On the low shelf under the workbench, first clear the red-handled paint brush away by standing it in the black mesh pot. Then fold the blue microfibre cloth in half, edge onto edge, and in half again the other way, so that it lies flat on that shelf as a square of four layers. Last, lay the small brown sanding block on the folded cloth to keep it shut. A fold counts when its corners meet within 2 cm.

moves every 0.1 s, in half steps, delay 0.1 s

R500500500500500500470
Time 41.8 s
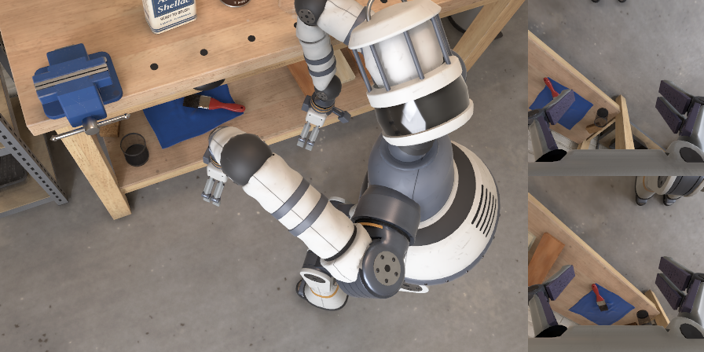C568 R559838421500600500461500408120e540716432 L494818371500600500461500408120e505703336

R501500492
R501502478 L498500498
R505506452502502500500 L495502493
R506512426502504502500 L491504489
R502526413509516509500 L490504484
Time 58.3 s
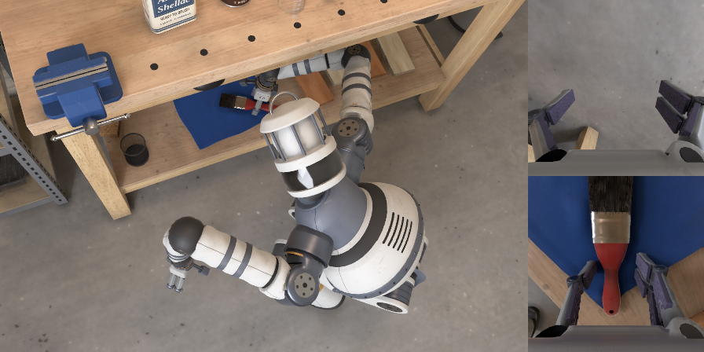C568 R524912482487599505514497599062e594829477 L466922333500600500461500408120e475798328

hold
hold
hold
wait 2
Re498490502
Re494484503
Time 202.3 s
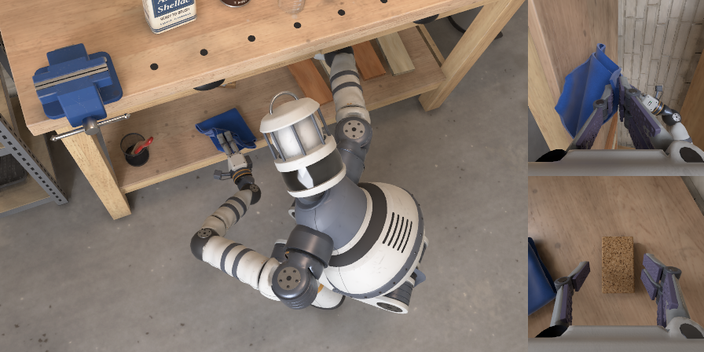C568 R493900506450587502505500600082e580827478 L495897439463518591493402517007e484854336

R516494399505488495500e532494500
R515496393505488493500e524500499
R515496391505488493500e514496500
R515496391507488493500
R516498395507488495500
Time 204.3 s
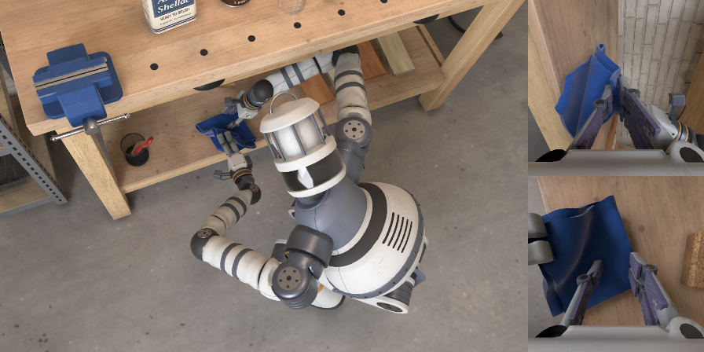C568 R500904462457590504487490599042e584827478 L495897439463518591493402517007e484854336

hold
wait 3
R500504500
R500510500
R500516500
R500518500
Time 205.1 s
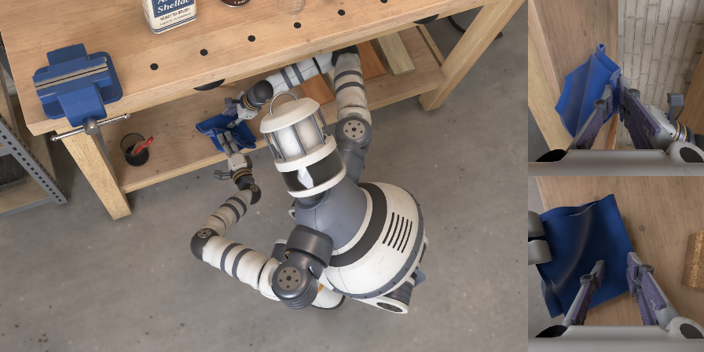C568 R500906462457590504487490599035e584827478 L495897439463518591493402517007e484854336

R500514500
R500508500
R500504500
hold
hold
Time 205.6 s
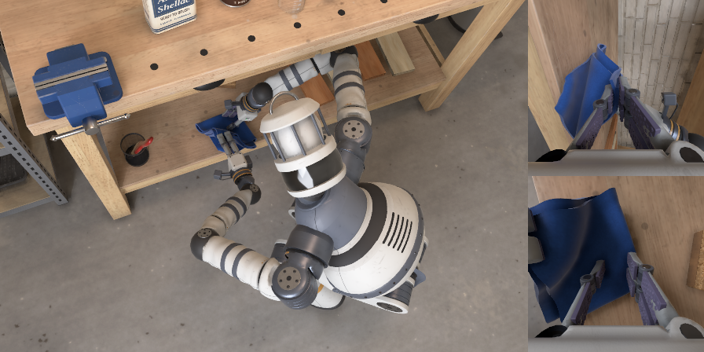C568 R499908462457590504487489599035e583828478 L495897439463518591493402517007e484854336

hold
R503504508 L501500508
R506504517 L504500517e507492521
R506504527 L506500527e512486532
R508504533 L506500531e515488534
R509502538 L507500535
R511502540 L509500536
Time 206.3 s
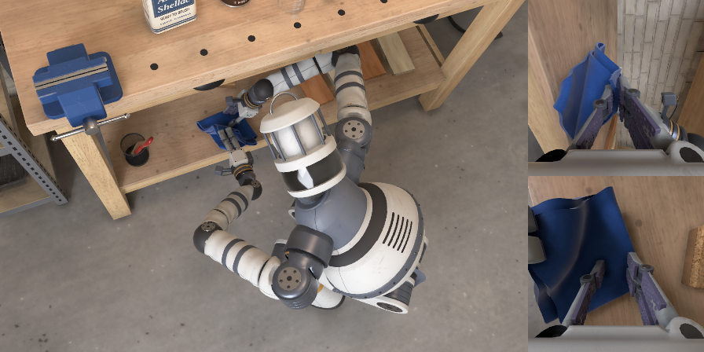C568 R500908466457590504487490599035e584828478 L496897444463518591493402516007e487853341

R510502542 L511500536
R509504538 L509500534
R508504533 L506500529
R506504527 L505500523
L504500515
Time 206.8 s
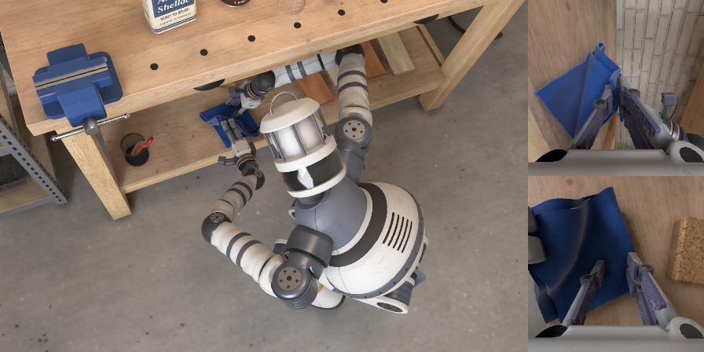C568 R502908474457590504487490599035e588827478 L498897451463518591493402516007e492853348

hold
R502502502
hold
hold
L507504493496500499500
L512510486492500497500
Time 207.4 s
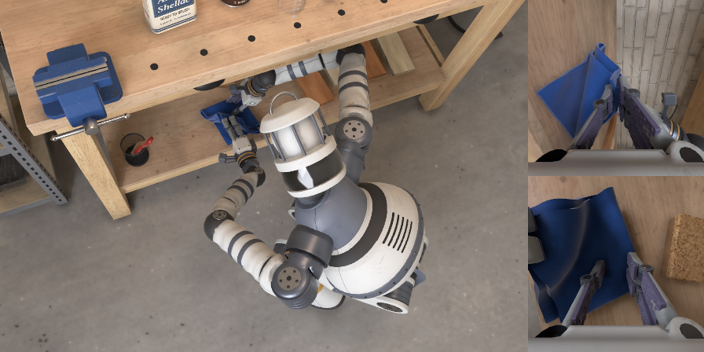C568 R503908477457590504487490599035e588826478 L499897454463518591493402517007e493853349

L513518478490500497500
L510522473491500495500
L506524469491500495500
L503526466489500494500e486504482
L498528471488500496500e488506482
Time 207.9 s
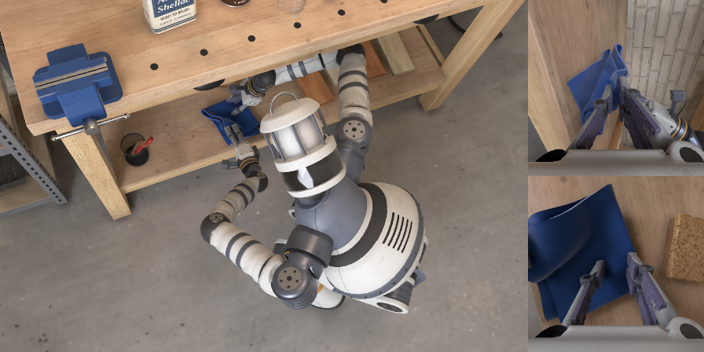C568 R503908476457590504487490599035e588826478 L501902447464526590490404524007e491852347

L495528477490500497500
L494524483492500497500
L494520487492500497500
L497512494
hold
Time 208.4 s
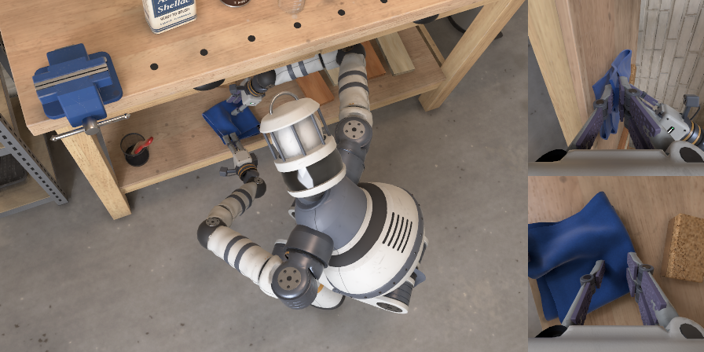C568 R503908476457590504487490599035e588826478 L500908443465534587487406531007e489853344

hold
hold
L502506502
L502512502
L502516502
L500512500
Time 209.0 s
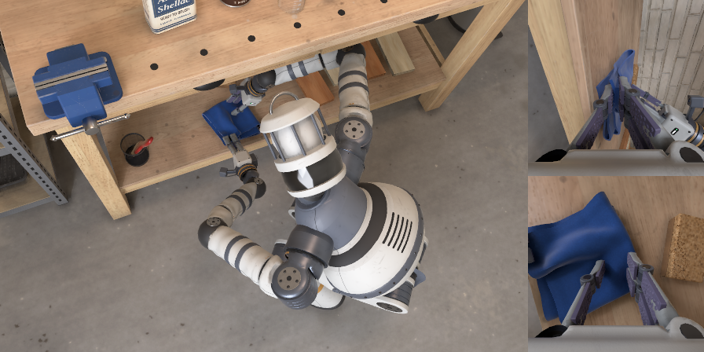C568 R503908477457590504487490599035e588826478 L500909443465534587487406531007e489854344

L500508500
L500506500
L500504500
hold
hold
L500502500
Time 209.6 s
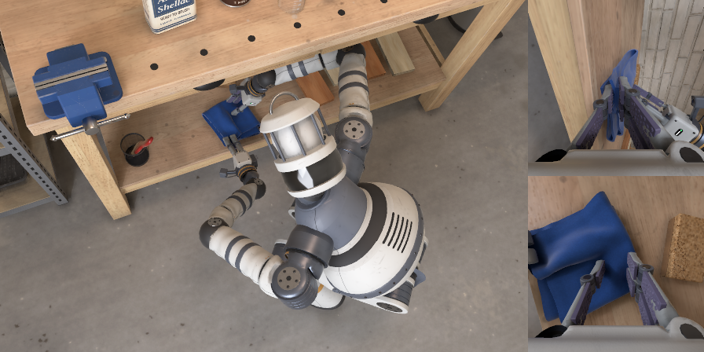C568 R503908477457590504487490599035e588826478 L500911443465534587487406531007e490855344

hold
L496504497
L490502497
L485502494
L483502494
L481502491
L483502494
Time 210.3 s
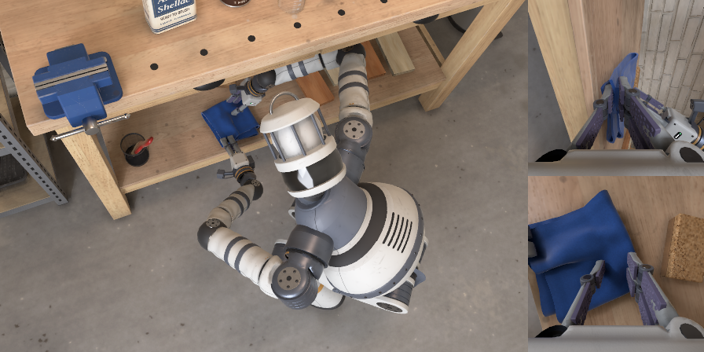C568 R503908476457590504487490599035e588826478 L498911442465534587487406531007e489854343

L487502494
hold
hold
hold
L498496500
L500492500
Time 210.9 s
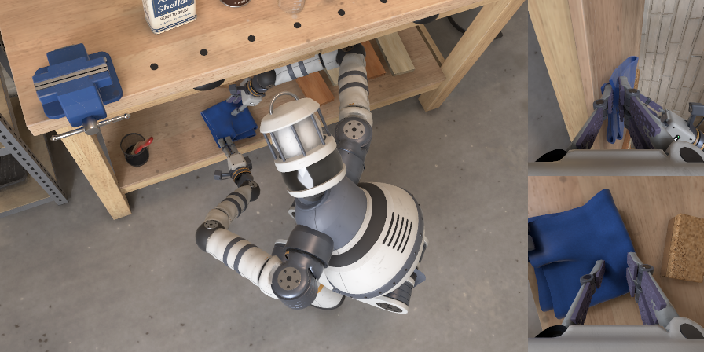C568 R503908476457590504487490599035e588826478 L496911441465534587487406531007e488854342

L504492503
L511498506
L511504506
L506510503
hold
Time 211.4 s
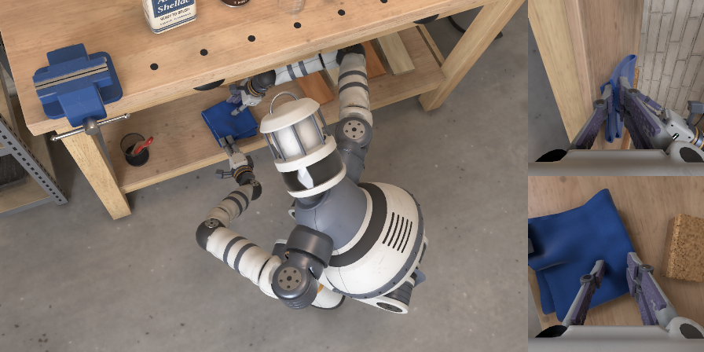C568 R503908477457590504487490599035e588826478 L497910441465534587487406532007e488853343

hold
hold
R500490502
R502474498
R508462485500496500500
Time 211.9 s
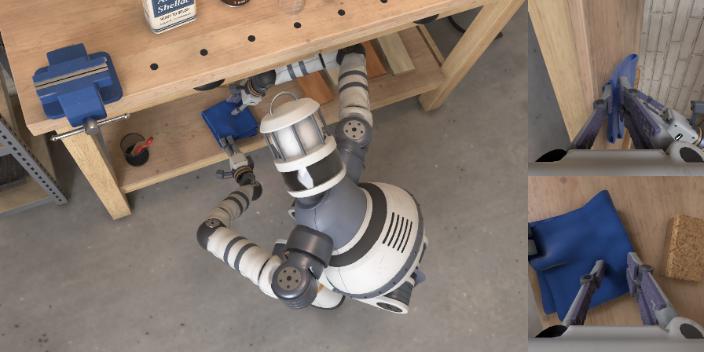C568 R503907477457590504487490599035e588826478 L497911442465534587487406531007e489854343

R513460465502492500500
R525470437502484500500
R534482414502478502500
R540488401502476502500
R538490400502476500500
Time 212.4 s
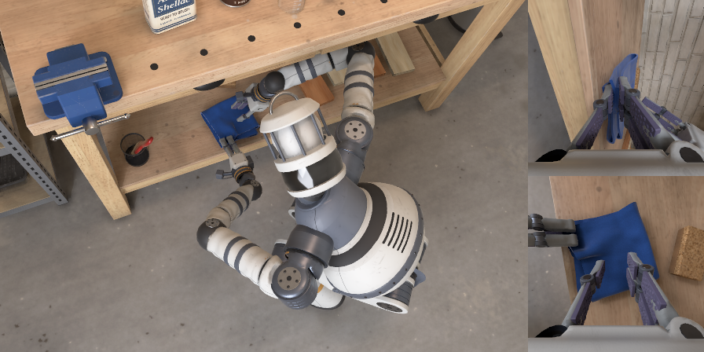C568 R509900463456590501477487596035e595824477 L497911441465534587487406531007e488854343

R534492414502478500500
R525496435500482500500
R515498464
R506500485
hold
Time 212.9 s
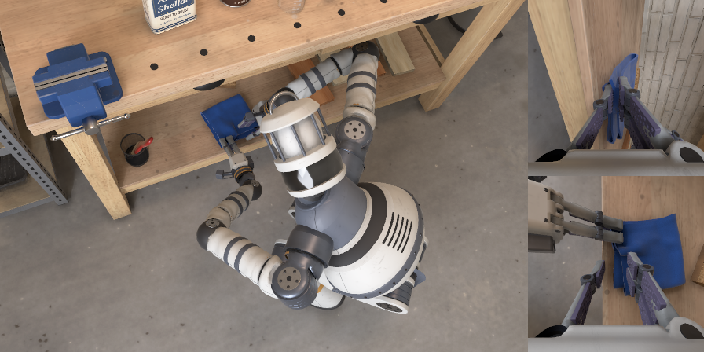C568 R515898448455589497464485592035e598824477 L497911441465534587487406531007e488854343

hold
hold
R500510500500500500465
R500520500
R500530500
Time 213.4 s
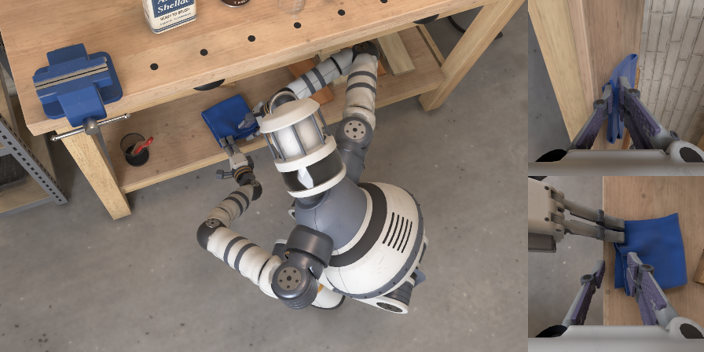C568 R515899447456590496464486592035e598824477 L497911441465534587487406531007e488854343

R500534500
R500534498
R500526500
R502516500
hold
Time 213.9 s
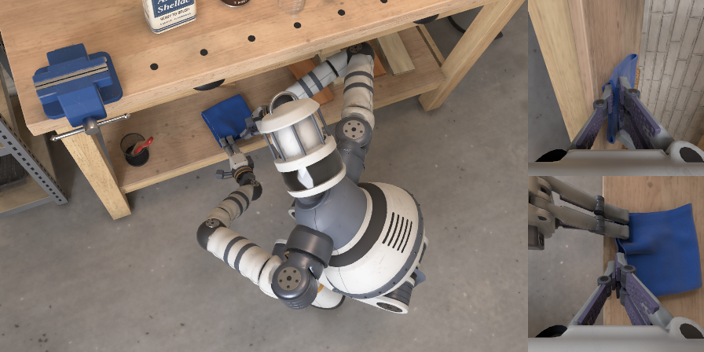C568 R515906447456590496464486592000e595826477 L497911441465534587487406531007e488854343

hold
hold
R498504502
R497512506
R497518506
R499516504
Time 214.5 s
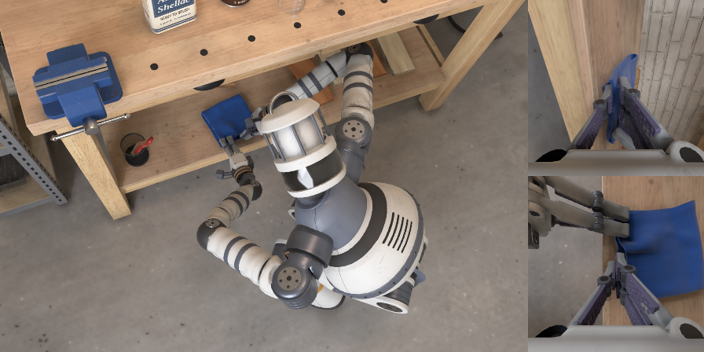C568 R515908448456590496464486592000e594827477 L497911441465534587487406531007e488854343

R500512500
R500510500
hold
hold
R500502500
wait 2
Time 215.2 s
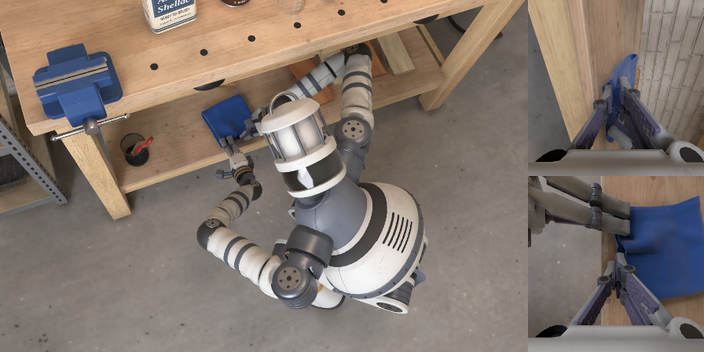C568 R514910448456590496464486592000e593827477 L497911441465534587487406531007e488854343

hold
R504502503
R510504503500498498500
R515504506
R519502509
R521502509
R521504509
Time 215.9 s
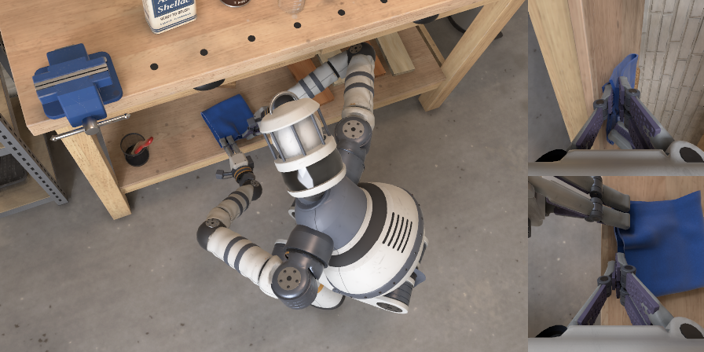C568 R517910449456590496463486592000e596827477 L497911442465534587487406531007e488854343

R519504507
R515504506
R512504504
hold
hold
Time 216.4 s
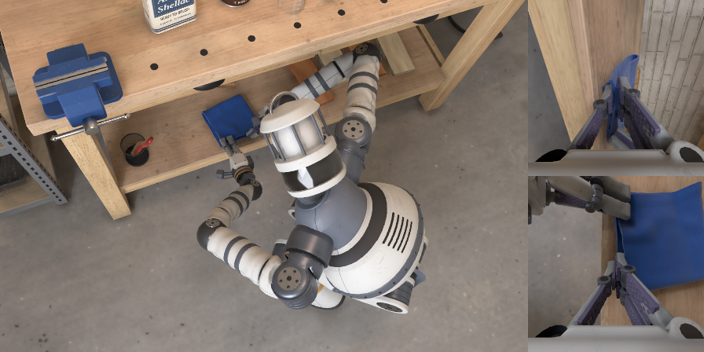C568 R520910450456590496463486592000e600826476 L498911442465534587487406531007e489854343

hold
L500496500
L500490500
L502486500
L504484503
hold
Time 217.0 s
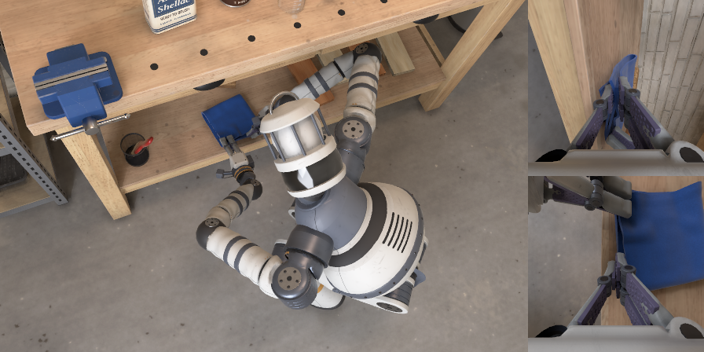C568 R520910450456590496463486592000e600826476 L498909442465534587487406532007e488853343

hold
hold
L504498501
L510498503
L514500504
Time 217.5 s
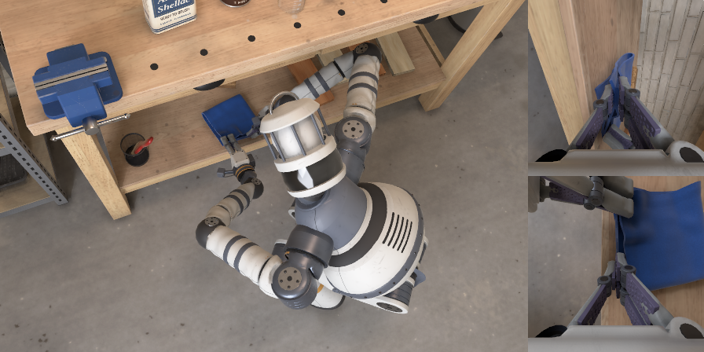C568 R520910450456590496463486592000e600826476 L499908442465534587487406532007e488852344

L514504504
L508510503
L504516503
L500516500
L502514500
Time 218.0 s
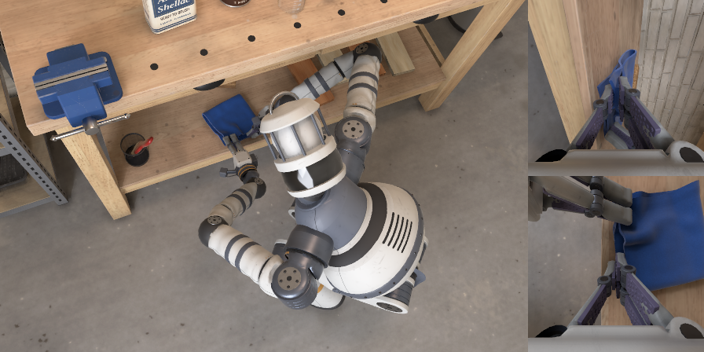C568 R521910450456590496463486592000e600826476 L501910443465534587487406532007e490853345

L500508500
hold
hold
R502488502498502500500
R500474502
R494462503
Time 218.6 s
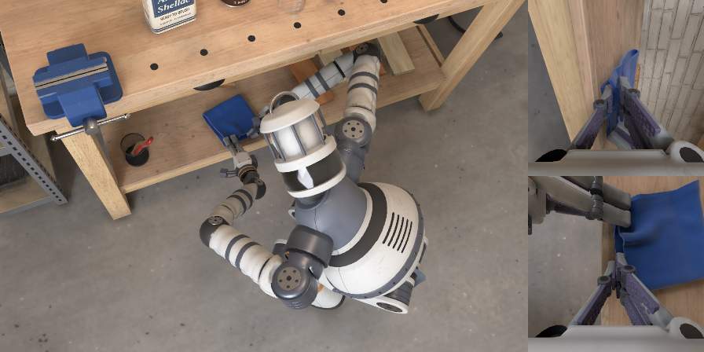C568 R521910451456590496463486592000e601826476 L501911443465534587487406531007e490854345

R485464504
R472476512
R461492517
R470506514
R483512508
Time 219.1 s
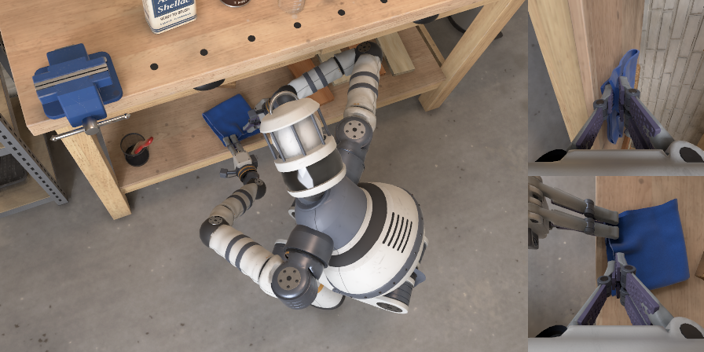C568 R516903453456590496463487592000e600825476 L501911443465534587487406531007e490854345

R495510503
R498506500
hold
hold
hold
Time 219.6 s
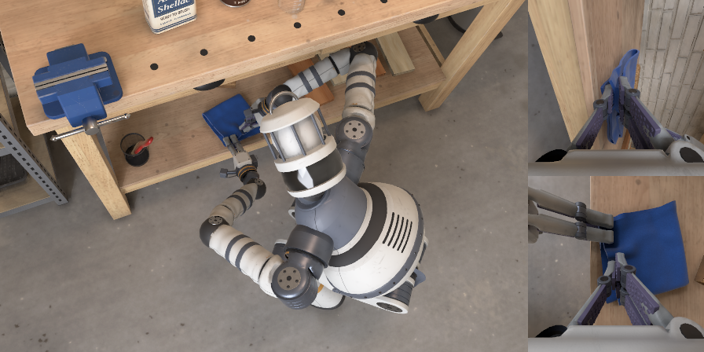C568 R514905454456590496463487592000e597825477 L501911443465534587487406531007e490854345

R500504500
R500512500
R500518500
R500518500
R500514500
R500510500
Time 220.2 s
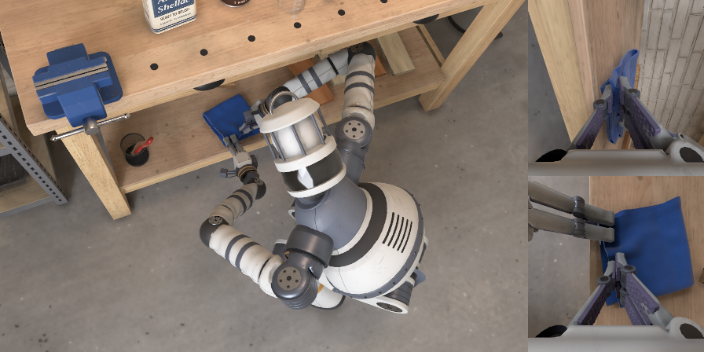C568 R514908454456590496464487592000e596826477 L501911443465534587487406531007e490854345

hold
hold
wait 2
R504502503
R508502503
R511502506
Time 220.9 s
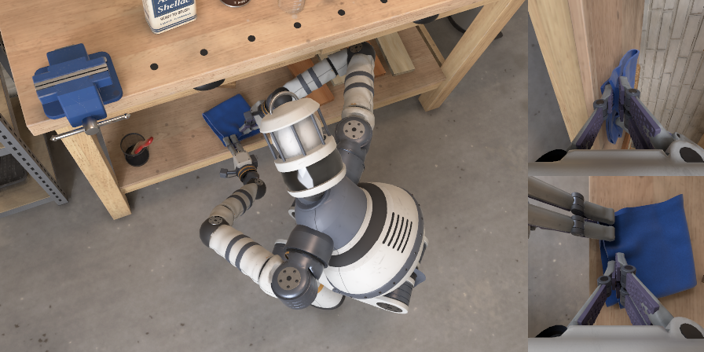C568 R514909454456590496464486592000e595826477 L501911443465534587487406531007e490854345

R515502506
R517504506
R519504507
R517502506
R515502506
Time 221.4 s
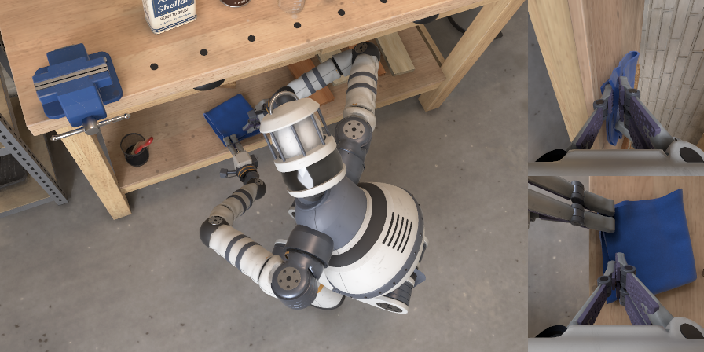C568 R517909455456590496464486592000e599826476 L501911443465534587487406531007e490854345

R511502506
hold
hold
hold
R502490502
R500476502
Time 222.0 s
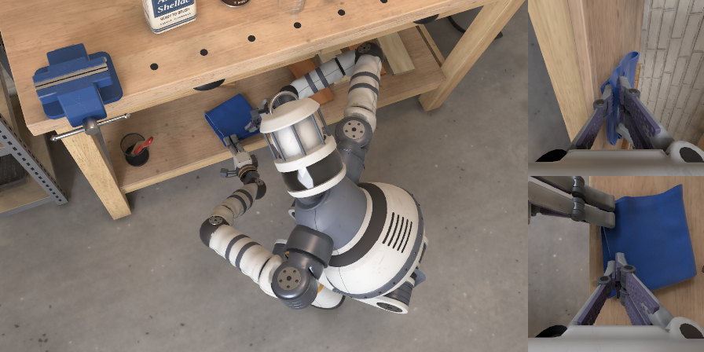C568 R519909456456590495463487592000e601825476 L501911443465534587487406531007e490854345

R493458509500504498500
R479448519496508499500
R462442543488514498500
R449444564482520500500
R447450563482522502500
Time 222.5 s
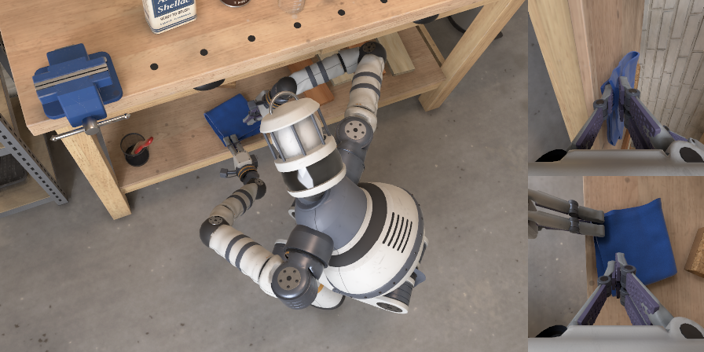C568 R516899460456590495468490594000e603823476 L501911443465534587487406531007e490854345

R459462551486518502500
R476478527492510501500
R490492513
hold
hold
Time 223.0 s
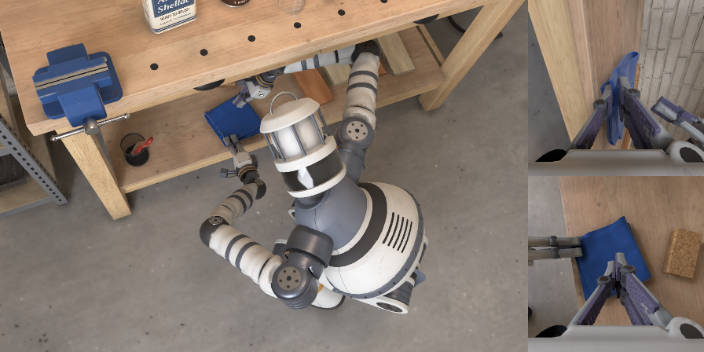C568 R507891470455589490480500598000e598822477 L501911443465534587487406531007e490854345

hold
hold
L498496498
L498490498
L498484500
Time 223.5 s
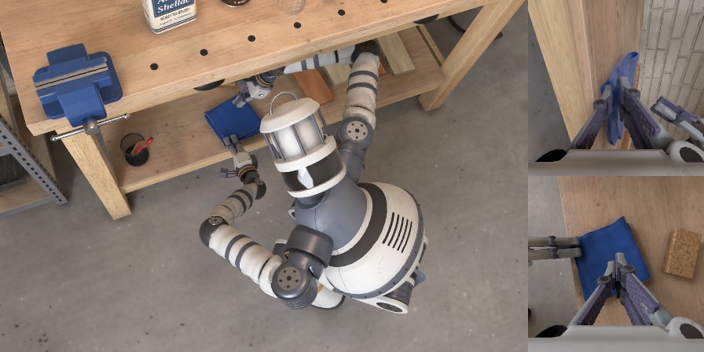C568 R507891470455589491480500598000e599822477 L501911443465534587487406531007e490854345

L500482502
hold
hold
hold
L504496503
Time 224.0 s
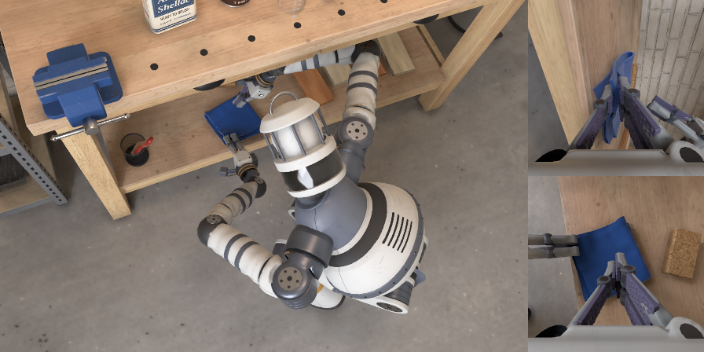C568 R507891470455589491480500598000e599822477 L501908443465534587487406532007e489852345

L510492503
L513496506
L513502506
L510504503
hold
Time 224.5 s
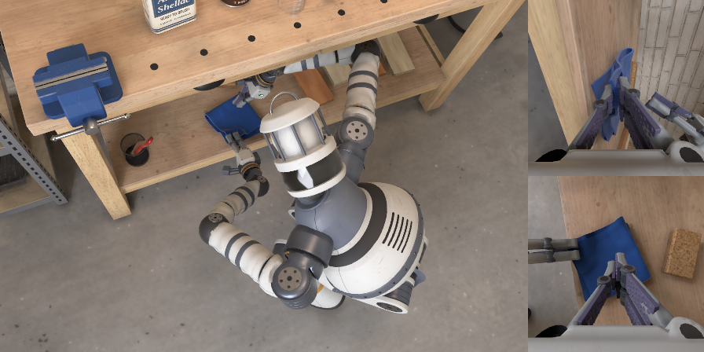C568 R507891470455589491480500598000e599822477 L503907444465534587487406532007e490852347

hold
hold
L496502497
L491502495
L487502494
L489500494
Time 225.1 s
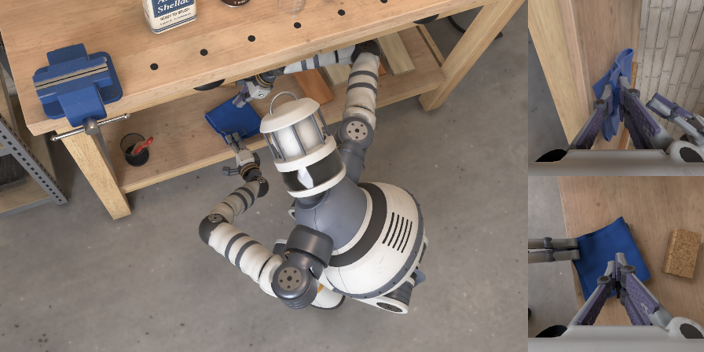C568 R507891470455589491480500598000e599822477 L502908443465534587487406532007e490852346

L492500497
hold
hold
hold
L500500500500500500517
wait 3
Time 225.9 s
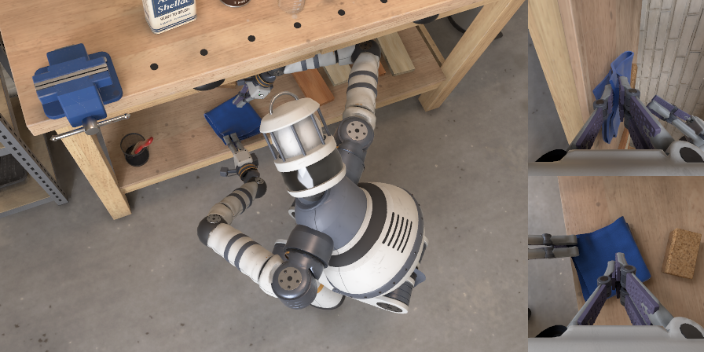C568 R507891470455589491480500598000e599822477 L501908443465534587488406531007e489851345

hold
hold
hold
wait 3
L494500497
L487500494
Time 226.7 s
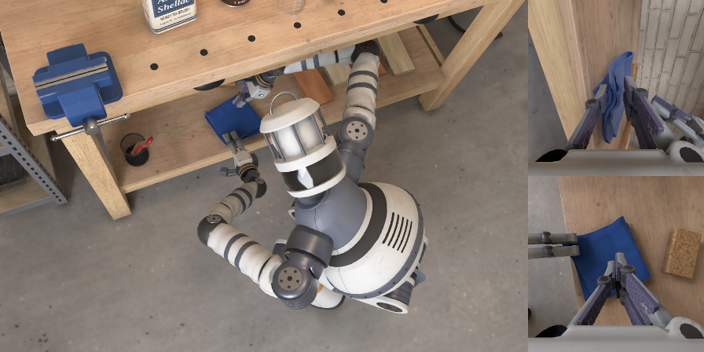C568 R507891470455589491480500598000e599822477 L501908443465534587487406532024e489851345

L483500492
L481500491
L483500494
L485500494e492502487
L490500497
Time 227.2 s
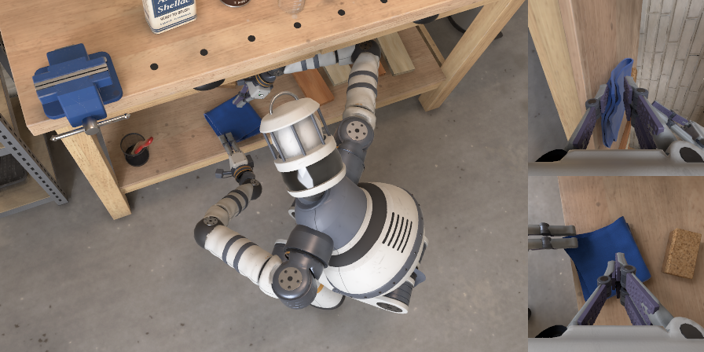C568 R507891470455589491480500598000e599822477 L497908441465534587487406532024e487850344

hold
hold
L500500500
hold
L500500500500500500476
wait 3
